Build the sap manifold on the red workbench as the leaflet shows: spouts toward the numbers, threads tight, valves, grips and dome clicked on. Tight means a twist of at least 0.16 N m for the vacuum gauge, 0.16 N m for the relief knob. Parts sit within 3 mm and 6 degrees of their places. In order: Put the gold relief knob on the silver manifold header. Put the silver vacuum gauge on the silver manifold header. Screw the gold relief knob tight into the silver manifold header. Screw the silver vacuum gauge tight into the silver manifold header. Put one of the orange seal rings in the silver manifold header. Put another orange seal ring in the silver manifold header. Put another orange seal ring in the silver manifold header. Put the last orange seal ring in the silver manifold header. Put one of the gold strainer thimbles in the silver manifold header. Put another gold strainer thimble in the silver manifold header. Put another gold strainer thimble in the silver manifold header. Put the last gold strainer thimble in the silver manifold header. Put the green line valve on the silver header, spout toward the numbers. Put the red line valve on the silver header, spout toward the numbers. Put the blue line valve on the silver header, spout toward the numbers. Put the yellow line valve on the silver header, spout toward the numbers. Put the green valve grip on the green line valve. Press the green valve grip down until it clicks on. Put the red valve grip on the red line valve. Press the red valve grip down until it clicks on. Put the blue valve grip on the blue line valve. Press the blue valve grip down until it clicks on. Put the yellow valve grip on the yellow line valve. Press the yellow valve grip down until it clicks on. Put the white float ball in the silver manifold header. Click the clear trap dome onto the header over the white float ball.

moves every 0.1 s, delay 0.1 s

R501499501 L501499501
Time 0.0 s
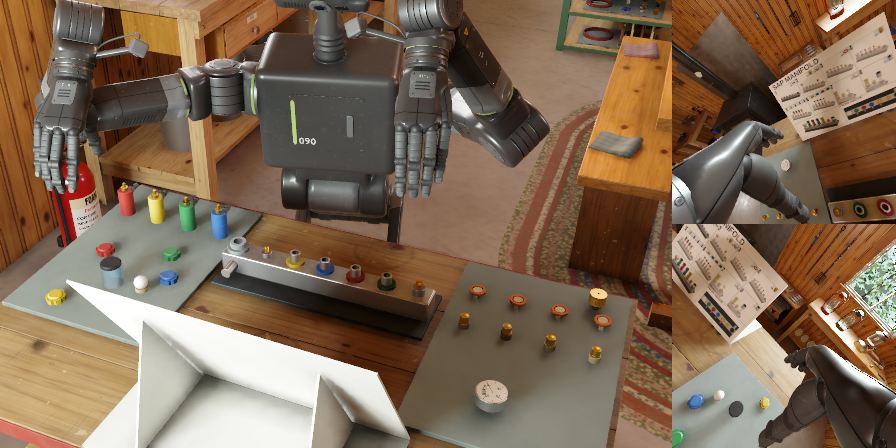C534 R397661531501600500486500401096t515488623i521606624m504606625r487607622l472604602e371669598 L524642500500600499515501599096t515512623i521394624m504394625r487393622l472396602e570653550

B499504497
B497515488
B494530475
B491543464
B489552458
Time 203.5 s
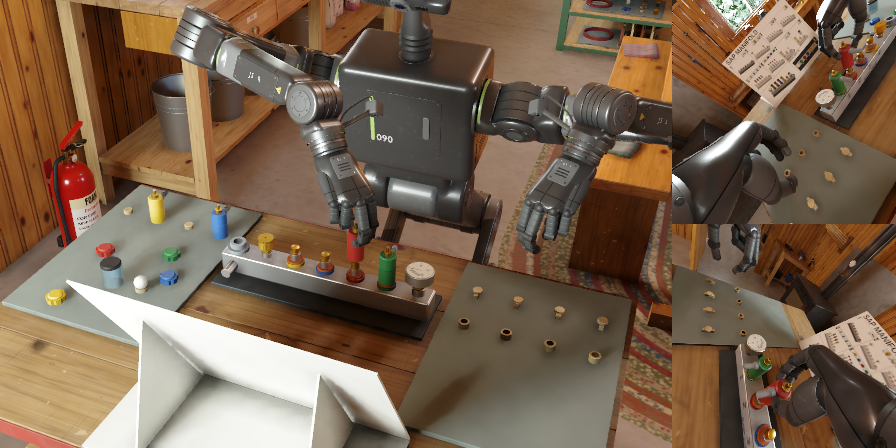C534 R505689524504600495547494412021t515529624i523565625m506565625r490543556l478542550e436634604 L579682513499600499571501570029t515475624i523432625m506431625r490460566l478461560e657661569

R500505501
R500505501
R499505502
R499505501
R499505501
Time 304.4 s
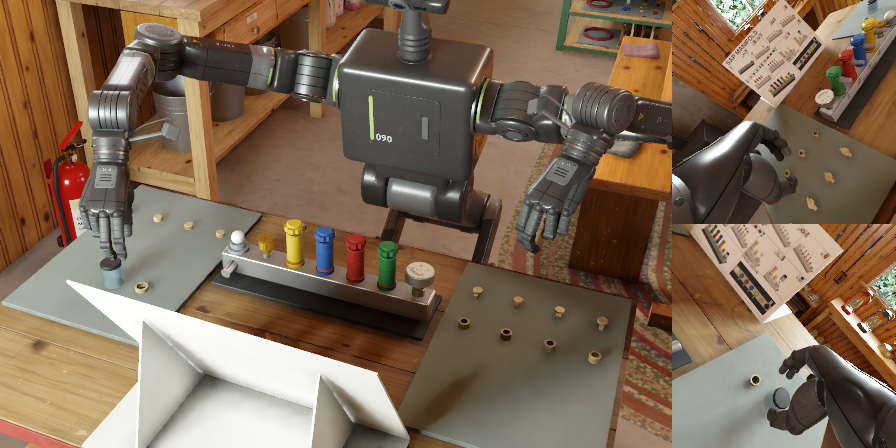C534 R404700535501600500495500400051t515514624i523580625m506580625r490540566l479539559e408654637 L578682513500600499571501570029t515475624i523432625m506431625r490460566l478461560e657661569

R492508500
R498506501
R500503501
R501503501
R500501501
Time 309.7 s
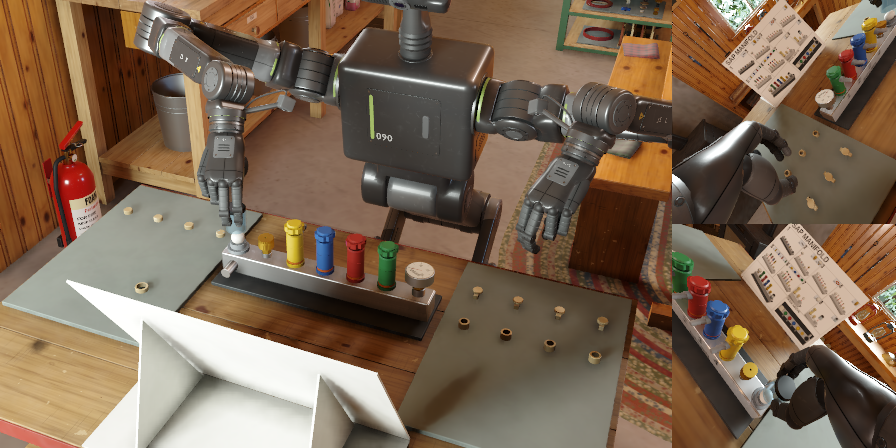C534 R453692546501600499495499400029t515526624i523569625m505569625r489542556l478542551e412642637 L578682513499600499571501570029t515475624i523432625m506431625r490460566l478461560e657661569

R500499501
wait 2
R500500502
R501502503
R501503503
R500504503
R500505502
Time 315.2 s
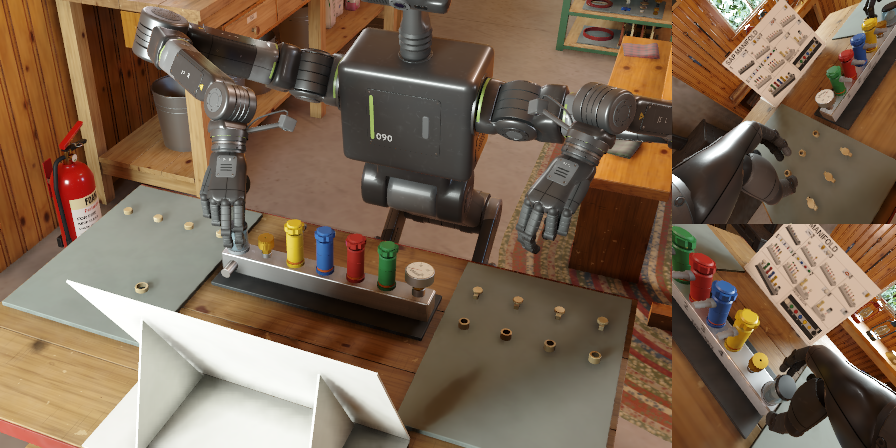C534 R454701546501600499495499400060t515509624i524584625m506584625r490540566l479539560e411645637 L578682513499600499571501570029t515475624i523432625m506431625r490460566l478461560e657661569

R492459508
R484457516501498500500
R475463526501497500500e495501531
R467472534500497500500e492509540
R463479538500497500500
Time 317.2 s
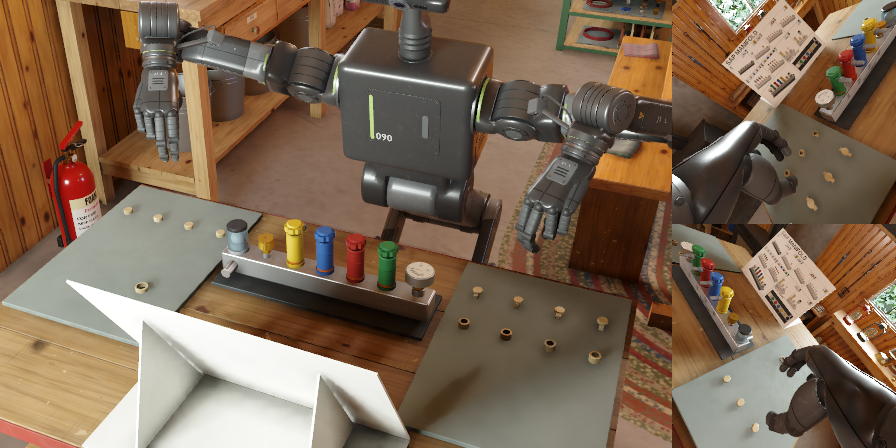C534 R423676578501600499504499400060t515509624i524584625m506584625r490540566l478539560e407659671 L578682513500600499571501570029t515475624i523432625m506431625r490460566l478461560e657661569

hold
hold
hold
hold
hold
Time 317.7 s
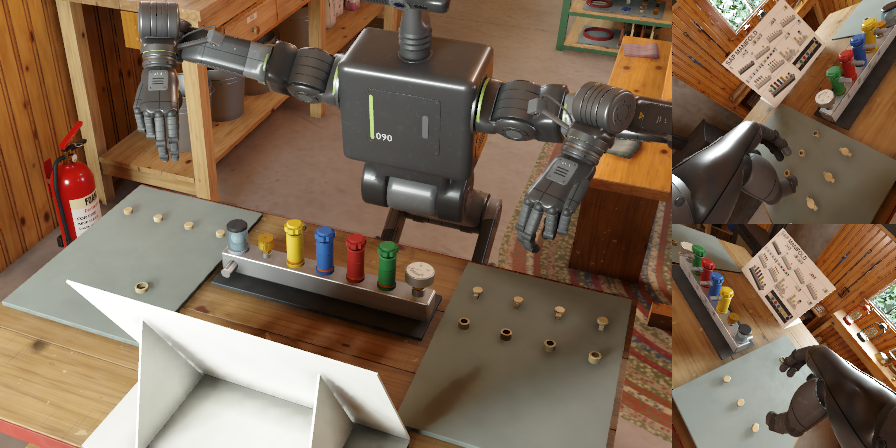C534 R423676578501600499504499400060t515509624i524584625m506584625r490540566l478539560e407659671 L578682513500600499571501570029t515475624i523432625m506431625r490460566l478461560e657661569

done
